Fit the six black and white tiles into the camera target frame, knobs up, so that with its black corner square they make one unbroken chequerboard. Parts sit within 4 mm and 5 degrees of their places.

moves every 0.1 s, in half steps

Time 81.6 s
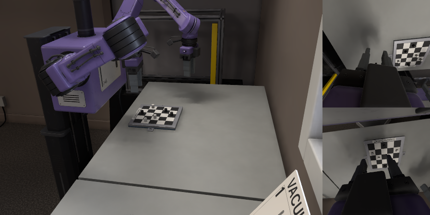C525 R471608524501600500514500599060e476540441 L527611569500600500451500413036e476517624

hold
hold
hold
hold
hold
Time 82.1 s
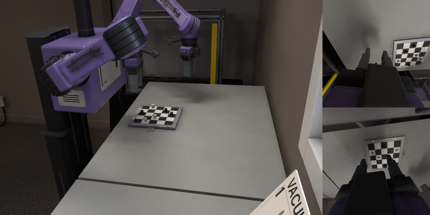C525 R471608524500600500514500599060e476540441 L527611569500600500451500413036e476517624

hold
hold
hold
hold
hold
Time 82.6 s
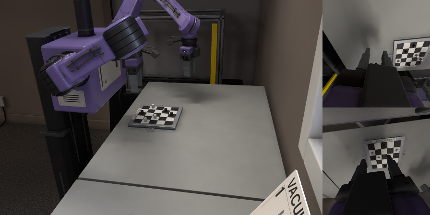C525 R471608524500600500514500599060e476540441 L527611569500600500451500413036e476517623

done
